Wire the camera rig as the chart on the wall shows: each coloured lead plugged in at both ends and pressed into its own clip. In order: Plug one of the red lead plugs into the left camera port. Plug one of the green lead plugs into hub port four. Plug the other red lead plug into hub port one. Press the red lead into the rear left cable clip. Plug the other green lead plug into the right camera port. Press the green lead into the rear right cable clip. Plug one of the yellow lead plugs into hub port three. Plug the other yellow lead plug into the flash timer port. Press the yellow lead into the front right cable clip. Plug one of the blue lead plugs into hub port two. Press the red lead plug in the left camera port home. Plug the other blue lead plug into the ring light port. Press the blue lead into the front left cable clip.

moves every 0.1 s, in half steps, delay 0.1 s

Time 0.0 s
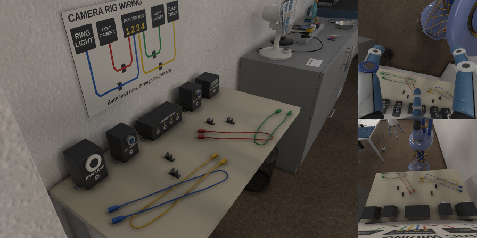C533 R651602421499600501420500439142t500418647i571541647m429541647e661519343

hold
B502500501
B508499505
B516499510
B523498515
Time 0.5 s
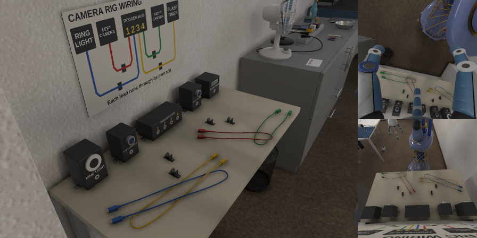C533 R649602423499600502421500439142t500418647i571541647m429541647e660519344

B530497519
B537497523
B542497526
B545497529
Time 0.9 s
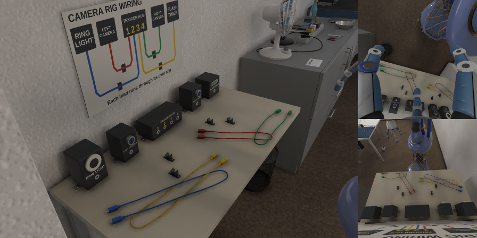C533 R637602433499600501425500434142t500418647i571541647m429541647e653519354

B548497530
B549497530
B548497530
B546497530
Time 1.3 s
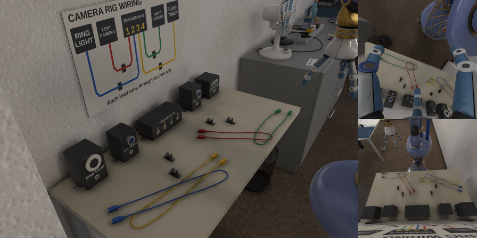C533 R616603447499600501431500428142t500418647i571541647m429541647e640519370

B543497527
B538497524
B532497520
B525498516
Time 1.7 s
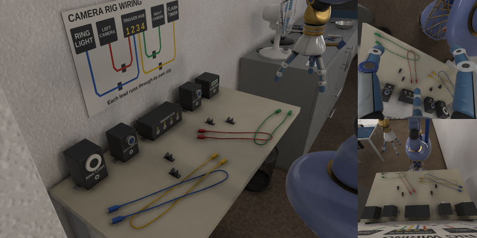C533 R598603458499600501437500423142t500418647i571541647m429541647e627519383

B518498511
B510499506
hold
hold
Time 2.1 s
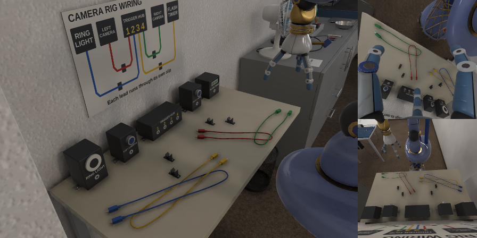C533 R592603461499600501439500421142t500418647i571541647m429541647e621519389

hold
hold
hold
hold
R479516504496512499500t500505500i495497500m505497500
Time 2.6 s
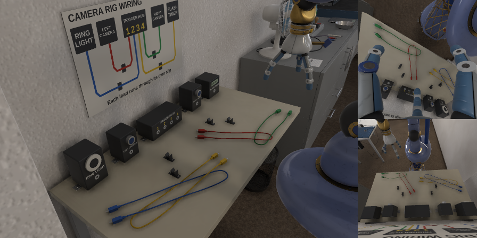C533 R592603461498600501439500421142t500418647i571541647m429541647e621519389

R455532509491526497500t500511500i491495500m509495500
R437546513484540496500t500512500i490494500m510494500
R429552512482550496500t500510499i491495499m509495499
R429556512479556499500t500507500i491495500m509495500
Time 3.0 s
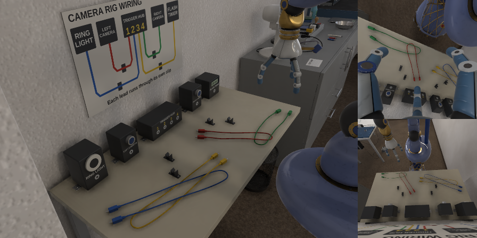C533 R584608463500600495426497433128t500428647i562536647m438536647e612519396

R431556511479560502500t500505500i490495500m510495500
R435554512479562504500t500505500i490494500m510494500
R438552512479562507500t500506500i490494500m510494500
R442550511479562510500t500507500i490494500m510494500
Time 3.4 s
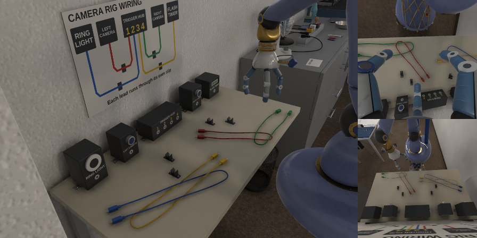C533 R569620464496598480405490471106t500436647i551530647m449530647e597523410

R445550511479562513500t500508500i490494500m510494500
R445550511482562516500t500508500i490494500m510494500
R446550509483562517500t500509500i490494500m510494500
R446550506486562520500t500509500i489494500m511494500
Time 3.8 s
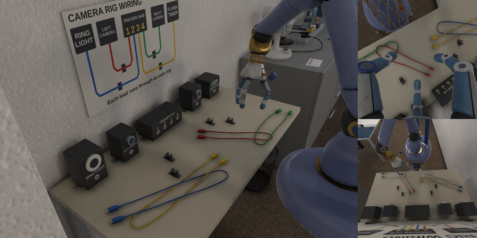C533 R556631466477593471403482517082t500445647i540523647m460523647e588528421

R445552508488564521500t500509500i489494500m511494500
R442552508489564523500t500512500i489494500m511494500
R441554509492562523500t500512500i490494500m510494500
R436556508496562524500t500512500i495497500m505497500e483518523
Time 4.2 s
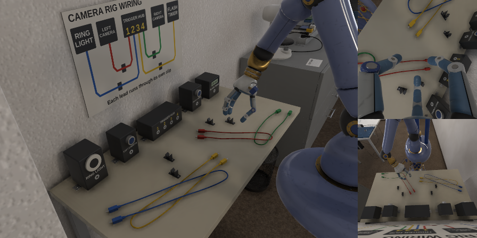C533 R543642468453585477424474559055t500457647i527516647m473516647e586532427

R436558508497562525500t500512500i496498500m504497500e479522524
R436558508499556521500t500509500m501499500
R441558509502548518500t500506498i489494496m510494496
R449550506503532511500t500502500i499499500m501500500
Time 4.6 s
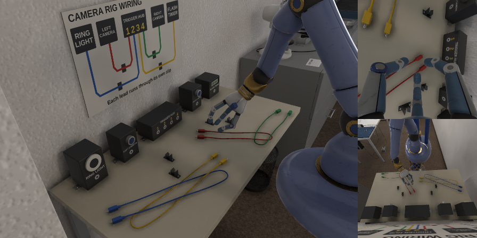C533 R529654470435576498460468586036t500472647i521513647m479512647e581537433

R463538503503516506500t500503499i497498499m503498499
R479520502503508503500t500509497i492495496m508496496
Rt500502501i503502501m498502501
Rt500500501
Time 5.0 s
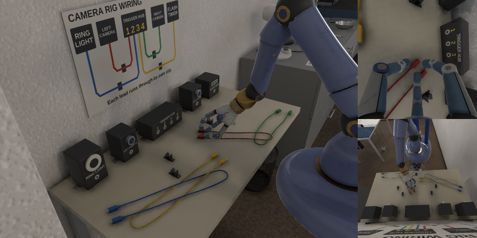C533 R521662471431572509475465590024t500477645i516509645m484509645e574543436

Rm493504503
hold
hold
hold
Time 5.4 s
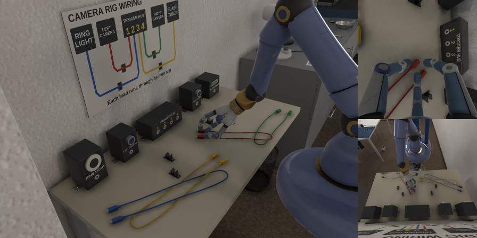C533 R521662471431572510476464590031t500477646i520512647m480512647e574543436

R492508506
R485516510
R483522512
R489522509
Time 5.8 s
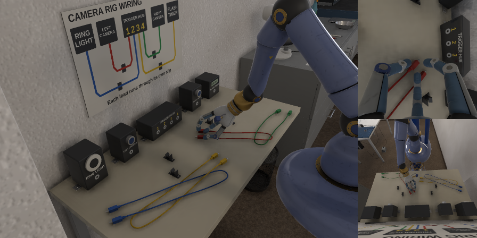C533 R518665473431572510476465590031t500477646i520512647m480512647e573545437

R494520506
R499516501
R501510501
R501508501t500498501
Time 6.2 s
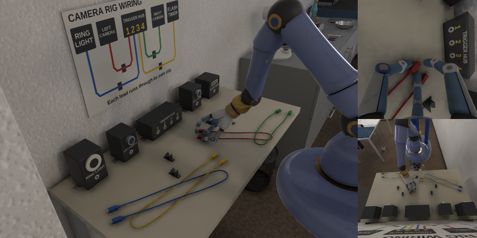C533 R517668473431572510476464590030t500479645i520512647m480512647e571548439

Rt500497502m499499500
Rt500496502
Rt500499502i497498500m501497500
R501510501t500502502i495497500m503497501
R500514503t500502501m503497500
R500514503t500502501i495497499m503497500
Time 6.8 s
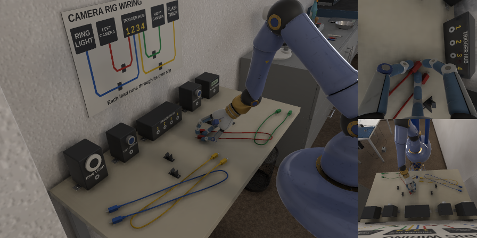C533 R518668473431572509476465590022t500483645i517510647m484511646e570549440

Rt500501502i495497500m502496501
Rm502496501
Rt500499500i494496497m504495497
Rt500505497i488493492m511490492
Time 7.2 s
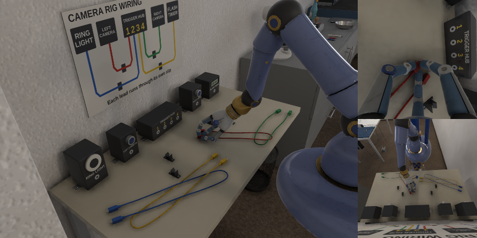C533 R518669473431572510476464590012t500488645i512507647m488511647e570549440

Rt500506496i487493491m512489491
R500500503i490494493
R500492503t500509496i488493492m514488491
R500480500t500510495m514488490
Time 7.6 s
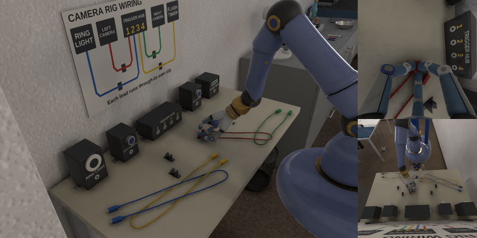C533 R517669474431572510476464590007t500488644i507504643m489509645e570549440

R501470499t500508496i495498498m512490492
R500466500t500507497i501501502m509491494
R500468500i502501502
R500478500m508491494
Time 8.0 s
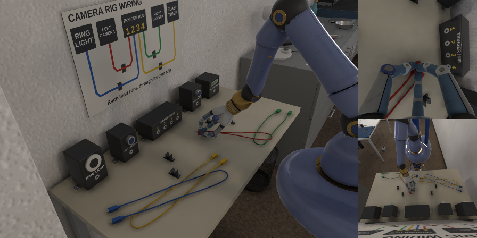C533 R517663474431572510476464590005t500487645i505502642m489509645e572545437

Rt500507496m507491494
Rt500506496i501500500
Ri502501501m506491495
Ri501500501m506490495
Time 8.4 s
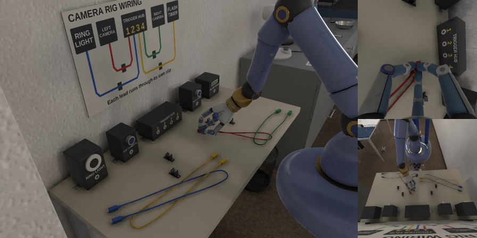C533 R518661474431572510476464590007t500487644i507503643m489509645e574543436

Rt500507497i499499500m507490495
R496498499499502501500t500508496i498498499m507489494
R483484489496506501500
R464470476492510503500
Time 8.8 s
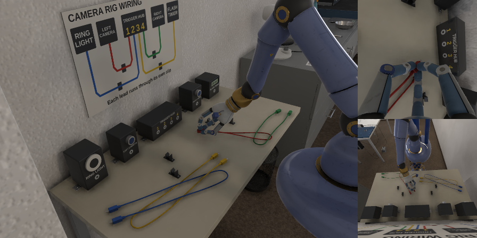C533 R517661473431572510477465591007t500487644i507503643m489508645e574543436

R446460464489514506500
R432458456483518509500
R419466449480524512500i500500499
R412478444478528514500t499509495i499499499m508488493
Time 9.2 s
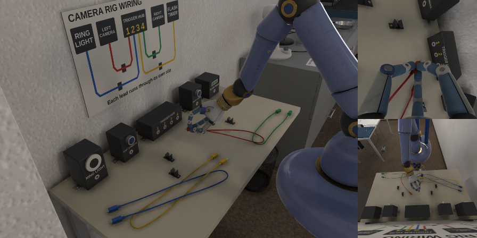C533 R505653465429569511489474596007t500487644i507503643m489508645e573539429

R406488442478530517500t499511494i497498498m510487491
R405496440476532519500t499512493i495497497m512486490
R405502437478532520500t499513493i495497497m513485490
R407504437480530520500t499513493i496498498
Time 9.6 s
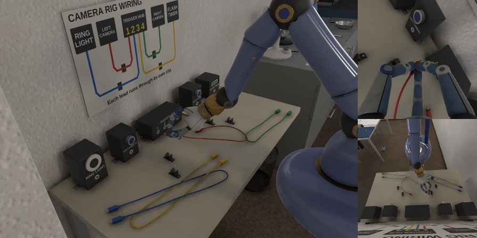C533 R485651453424563516513491599006t500488644i506502642m489508645e566540421

R417510447486526517500t499513493e433532429
R427516457489522514500e417546376
R432522467490518513500e409568336
R436532477494514511500t499513493i498499499m513484489e413598331
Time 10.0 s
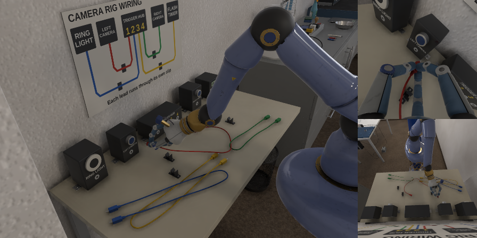C533 R468653443421557522531505595005t500488644i505502642m489508645e551547406

R446540489497510509500e431612359
R463542500e452598411
R482534507503502503500e473568456
R494520509t499513492i499500500m513483488
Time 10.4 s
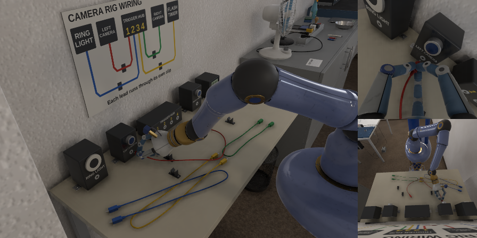C533 R458662441420554525535510593005t500488644i505502642m489508645e537566379

Rt499510494i503503502m509486491
Rt499509495i504503503m508486493
Rt499509495
Rt500504499i498500499m504492497
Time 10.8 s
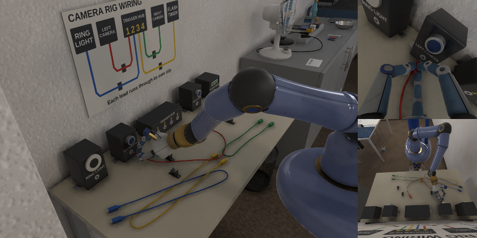C533 R458663441420554526536509593007t500488644i508504644m489508645e536571377

Ri497499498m504493497
hold
Ri499500499
hold
